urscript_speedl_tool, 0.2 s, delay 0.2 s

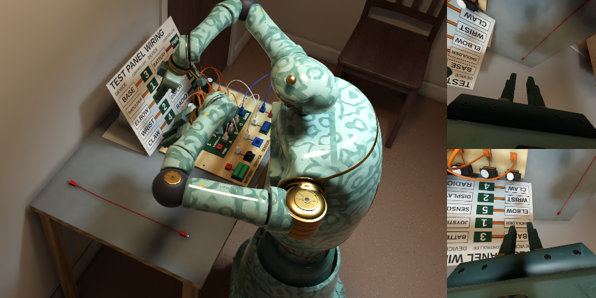R -96 1181 1228, -41 91 4, -9 0 -100, 23. L -62 1178 1033, -68 73 6, -10 -1 -99, 23. Base. Camera 1433, 7 76 65, 100 -9 0

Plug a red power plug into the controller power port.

speedl(in_tool([0.000, 0.000, 0.000, 0.00, 0.00, 0.00]), a=5) # right
rq_move(202) # right
speedl(in_tool([0.000, 0.000, 0.000, 0.00, 0.00, 0.00]), a=5) # left
rq_move(202) # left
set_base([0.058, 0.035, 0.09])
